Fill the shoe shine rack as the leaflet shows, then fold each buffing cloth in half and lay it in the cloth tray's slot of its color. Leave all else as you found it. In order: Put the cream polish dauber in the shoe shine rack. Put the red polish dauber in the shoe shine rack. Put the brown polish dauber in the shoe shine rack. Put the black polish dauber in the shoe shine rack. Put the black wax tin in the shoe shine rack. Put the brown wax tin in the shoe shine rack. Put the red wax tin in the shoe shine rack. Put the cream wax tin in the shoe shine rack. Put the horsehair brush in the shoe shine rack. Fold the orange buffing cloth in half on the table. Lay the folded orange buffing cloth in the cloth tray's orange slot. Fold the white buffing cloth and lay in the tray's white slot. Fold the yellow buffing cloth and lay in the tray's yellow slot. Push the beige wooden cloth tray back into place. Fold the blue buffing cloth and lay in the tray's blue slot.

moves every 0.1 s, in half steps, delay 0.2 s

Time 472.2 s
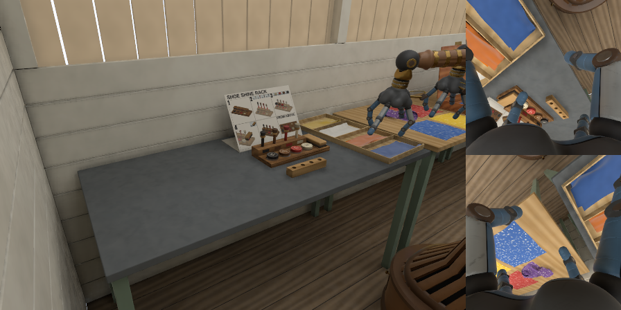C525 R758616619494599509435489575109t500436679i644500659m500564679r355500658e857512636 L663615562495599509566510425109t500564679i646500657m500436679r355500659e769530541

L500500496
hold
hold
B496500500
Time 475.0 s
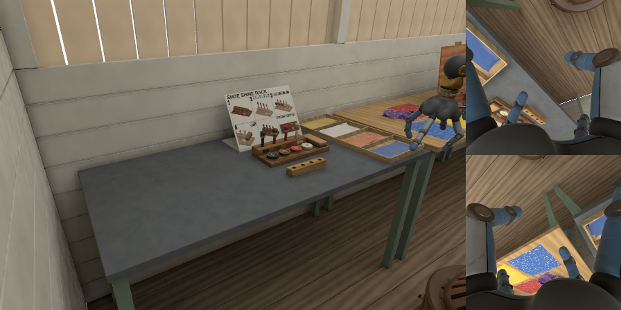C525 R781616581494599509435490575109t500436679i644500659m500564679r355500658e881511597 L686615524495599509565511425109t500564679i646500657m500436679r355500659e792530502

hold
hold
hold
hold
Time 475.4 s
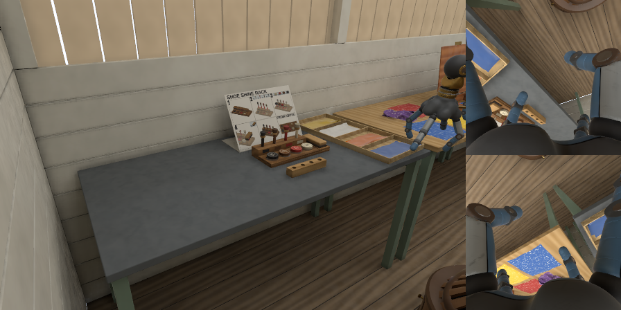C525 R782616581494599509435489575109t500436679i644500659m500564679r355500658e881511597 L687615524495599509565511425109t500564679i646500657m500436679r355500659e792530502

hold
hold
hold
hold
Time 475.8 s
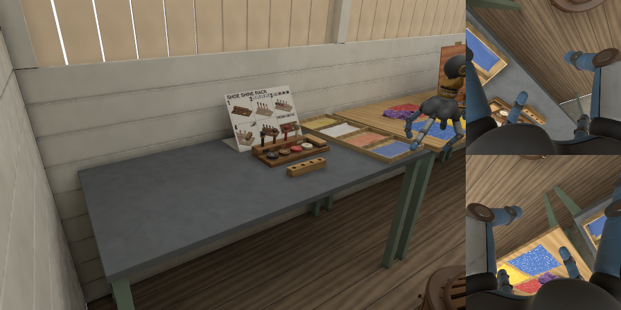C525 R782616581494599509435489575109t500436679i644500659m500564679r355500658e881511597 L686615524495599509565511425109t500564679i646500657m500436679r355500659e792530502

hold
hold
hold
hold
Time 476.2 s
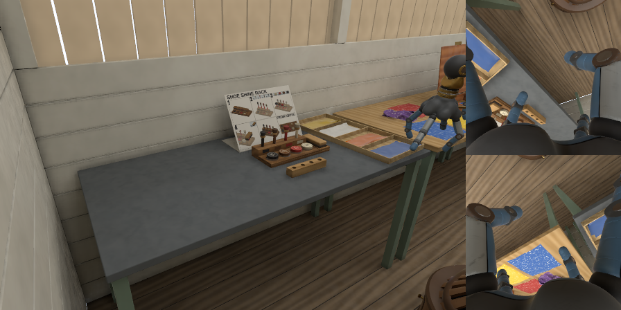C525 R782616581494599509435489575109t500436679i644500659m500564679r355500658e881511597 L686615523495599509565511425109t500564679i646500657m500436679r355500659e792530502

done
